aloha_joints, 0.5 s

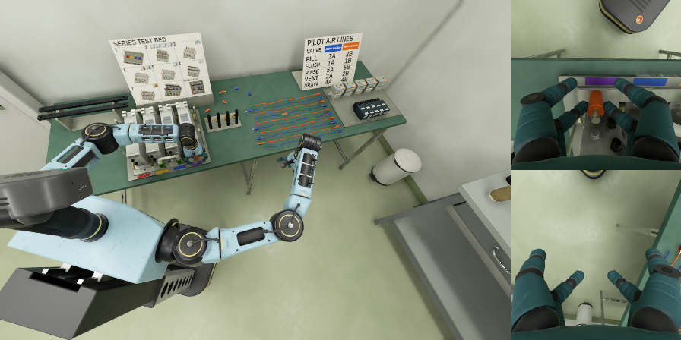R joints 85 68 -78 69 89 -100 -42, 488 -494 168, -6 6 -100, 74 68 0, 112, tips 19 -74 128, 19 73 128, -19 25 130, -19 -25 130. L joints 78 8 -90 76 78 -86 11, 477 -29 57, 0 0 -100, -53 85 0, 49, tips 19 32 131, 19 -33 131, -19 -17 129, -19 18 129. Torso joints 727. Base. Camera 67 -362 966, 43 3 -90, 25 -96 9
[1.357, 0.134, -1.569, 1.329, 1.366, -1.493, 0.190, 0.44, 0.019, 0.032, 0.131, 0.019, -0.033, 0.131, -0.019, -0.017, 0.129, -0.019, 0.018, 0.129, 1.477, 1.189, -1.354, 1.204, 1.556, -1.740, -0.727, 1.00, 0.019, -0.074, 0.128, 0.019, 0.073, 0.128, -0.019, 0.025, 0.130, -0.019, -0.025, 0.130, 0.727, 0.000, 0.000, 0.000]

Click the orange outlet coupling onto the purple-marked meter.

[1.362, 0.138, -1.560, 1.336, 1.375, -1.504, 0.190, 0.44, 0.019, 0.032, 0.131, 0.019, -0.033, 0.131, -0.019, -0.001, 0.123, -0.019, 0.002, 0.122, 1.477, 1.194, -1.353, 1.211, 1.557, -1.740, -0.725, 1.00, 0.019, -0.074, 0.128, 0.019, 0.073, 0.128, -0.019, 0.025, 0.130, -0.019, -0.025, 0.130, 0.727, 0.000, 0.000, 0.000]
